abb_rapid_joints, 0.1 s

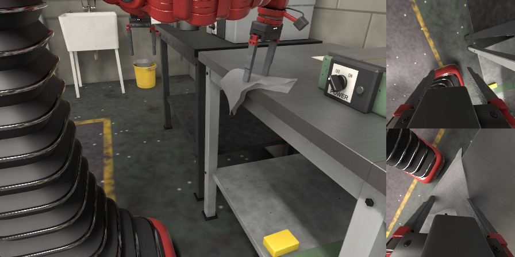R joints -37 9 34 24 80 -39 -71, 500 -28 876, -9 11 -99, 88 47 -3, 80. L joints 66 5 -33 33 -84 -39 -36, 249 469 858, 0 0 -100, 97 -26 0, 80. Torso joints 723. Camera 123 -698 1087, 25 86 -45, 96 -28 -1
T_ROB_R: MoveAbsJ [-37.3,8.6,34.4,23.7,80.4,-38.9,-71.2], vmax, fine, tool0;
T_ROB_R: g_MoveTo 80.0;
T_ROB_L: MoveAbsJ [65.9,5.3,-32.8,33.4,-83.5,-39.5,-36.4], vmax, fine, tool0;
T_ROB_L: g_MoveTo 80.0;
Set_torso [723.2];

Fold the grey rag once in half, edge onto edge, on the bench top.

T_ROB_R: MoveAbsJ [-38.6,8.8,34.3,23.1,79.1,-39.1,-72.3], vmax, fine, tool0;
